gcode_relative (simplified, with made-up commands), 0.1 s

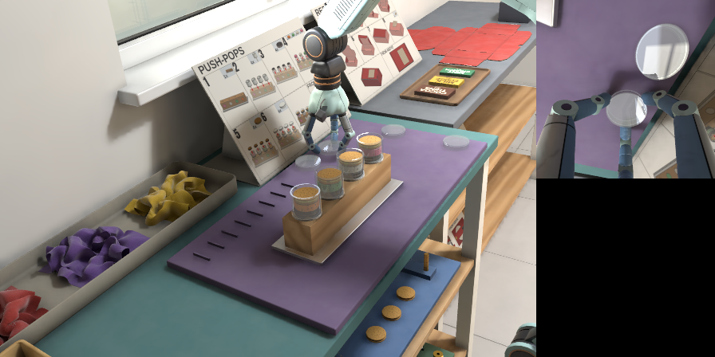R 565 -82 32, 0 0 -100, 99 -17 0, 51, tips 0 -31 146, 29 17 146, -31 18 146. Base. Camera -99 985 651, 55 -68 -48, -81 -58 -10

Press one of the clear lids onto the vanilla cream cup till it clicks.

G91 G1 X-6.3 Y8.5 Z14.6 A0.0 B0.0 C0.0 S36.2
